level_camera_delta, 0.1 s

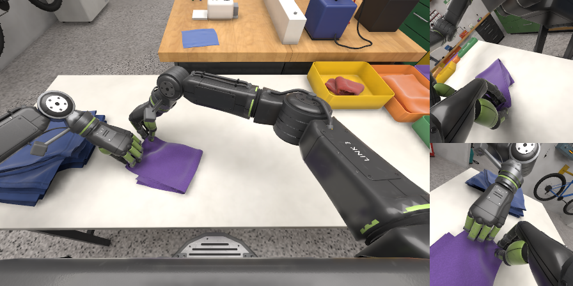R -210 465 344, -5 99 -16, -97 -1 23, 0, tips 15 39 125, 21 51 126, 3 51 126, -12 47 122, -28 49 109. L -266 494 272, 6 100 -2, -97 6 25, 11, tips 16 -38 121, 21 -61 124, 4 -65 124, -12 -64 122, -27 -66 109. Base. Head 0 55. Camera 509, 0 82 57, 100 0 0

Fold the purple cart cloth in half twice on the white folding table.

R500500500500500500501t502522491i498487495m501493497r500500500l500501500 L503500499500500500489t500493498i500506498m500504499r500504500l499503500 B500500500
